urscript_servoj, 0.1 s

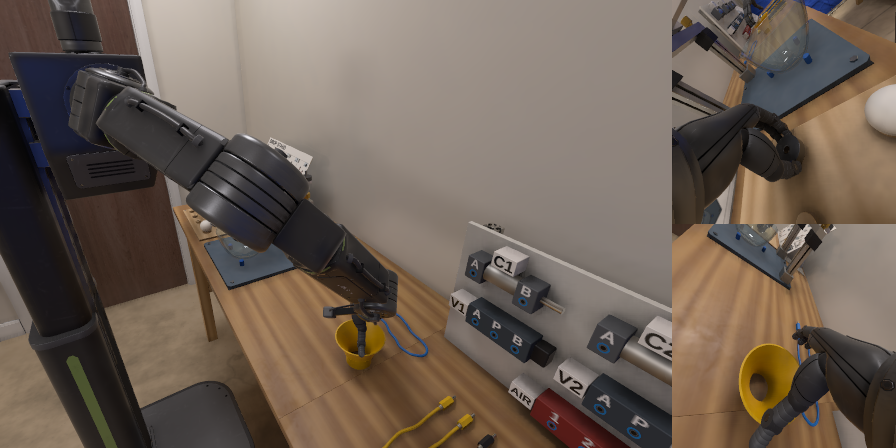R joints 67 75 -114 85 149 -30 -99, 402 -396 77, 0 1 -100, 52 86 1, 81, tips 13 -30 91, 18 108 91, 3 109 93, -10 109 89, -25 104 71. L joints 47 65 -95 71 142 -42 -110, 396 379 22, 0 0 -100, -24 97 0, 31, tips 13 -17 104, 21 -60 105, 5 -60 105, -8 -34 51, -18 -34 46. Torso joints 848. Base. Camera 59 -813 590, 50 75 -44, 83 -55 2
servoj([1.1644, 1.3097, -1.9964, 1.4796, 2.6019, -0.5218, -1.7192]) # right
rq_move(0) # right
set_thumb([0.013, -0.030, 0.091]) # right
set_index([0.018, 0.108, 0.091]) # right
set_middle([0.003, 0.109, 0.093]) # right
set_ring([-0.010, 0.109, 0.089]) # right
set_little([-0.025, 0.104, 0.071]) # right
servoj([0.8253, 1.1385, -1.6519, 1.2422, 2.4702, -0.7324, -1.9225]) # left
rq_move(157) # left
set_thumb([0.013, -0.017, 0.104]) # left
set_index([0.021, -0.060, 0.105]) # left
set_middle([0.005, -0.060, 0.105]) # left
set_ring([-0.008, -0.034, 0.051]) # left
set_little([-0.018, -0.034, 0.046]) # left
set_torso([0.848])
set_base([0.000, 0.000, 0.0000])

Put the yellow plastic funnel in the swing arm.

servoj([1.0371, 1.2739, -1.8925, 1.4254, 2.6228, -0.5167, -1.7638]) # right
set_index([0.018, 0.108, 0.092]) # right
set_ring([-0.011, 0.109, 0.089]) # right
servoj([0.8287, 1.1435, -1.6530, 1.2486, 2.4675, -0.7326, -1.9187]) # left
rq_move(203) # left
set_thumb([0.015, -0.039, 0.098]) # left
set_index([0.019, -0.049, 0.103]) # left
set_middle([0.005, -0.047, 0.101]) # left
set_ring([-0.008, -0.034, 0.050]) # left
set_little([-0.017, -0.034, 0.045]) # left
set_base([0.000, 0.000, -0.0001])
